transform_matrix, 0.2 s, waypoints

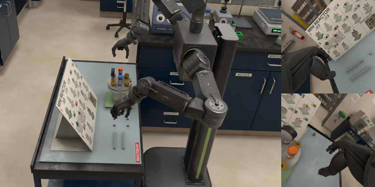R 413 -131 233, 0 0 -100, 97 -25 0, 57, tips 12 5 105, 20 74 106, 6 74 105, -8 34 55, -18 33 50. L 408 371 206, 0 0 -100, -100 0 0, 33, tips 12 -17 104, 20 -62 106, 5 -62 105, -8 -34 55, -18 -33 50. Base. Camera 452 1534 1146, -8 -82 -57, -100 4 8
right matrix: 0.253 0.967 0.002 0.413 0.967 -0.253 0.000 -0.131 0.001 0.002 -1.000 0.233; gripper: 0.057; thumb: 0.012 0.005 0.105; index: 0.020 0.074 0.106; middle: 0.006 0.074 0.105; ring: -0.008 0.034 0.055; little: -0.018 0.033 0.050
left matrix: -0.001 -1.000 0.000 0.408 -1.000 0.001 0.000 0.371 0.000 0.000 -1.000 0.206; gripper: 0.033; thumb: 0.012 -0.017 0.104; index: 0.020 -0.062 0.106; middle: 0.005 -0.062 0.105; ring: -0.008 -0.034 0.055; little: -0.018 -0.033 0.050
base: 0.000 0.000 0.000

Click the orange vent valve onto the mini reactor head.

right matrix: 0.176 0.984 0.002 0.411 0.984 -0.176 -0.001 -0.201 0.000 0.002 -1.000 0.232; gripper: 0.059; thumb: 0.012 0.004 0.105; index: 0.020 0.075 0.106; middle: 0.006 0.076 0.105; little: -0.018 0.033 0.049
left matrix: -0.001 -1.000 0.000 0.408 -1.000 0.001 0.001 0.371 -0.001 0.000 -1.000 0.206; gripper: 0.032; thumb: 0.012 -0.016 0.104
